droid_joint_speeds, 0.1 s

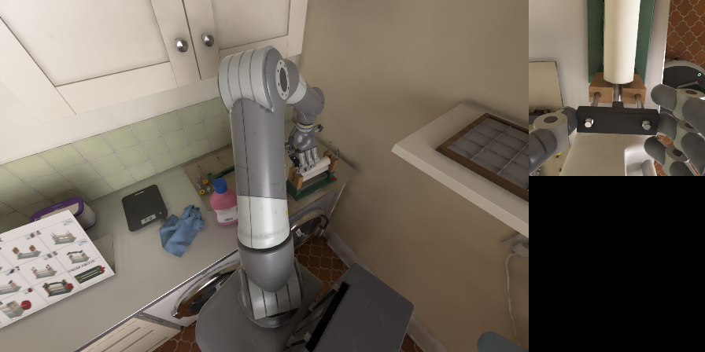R joints 36 31 -36 102 5 64 100, 304 -480 216, 0 2 -100, -95 31 0, 76, tips 0 -50 176, 30 42 178, 0 49 178, -30 42 178. Torso joints 905. Base. Head -49 49. Camera -9 98 861, 43 -49 -76, -75 -66 0

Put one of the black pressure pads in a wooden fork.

[0.00, 0.02, 0.01, 0.01, 0.03, -0.03, 0.00, 0.60, 0.000, 0.000, 0.000, 0.000, 0.000, 0.000, 0.000, 0.000, 0.000, 0.000, 0.000, 0.000, 0.000, 0.000, 0.000, 0.00, 0.00, 0.00]
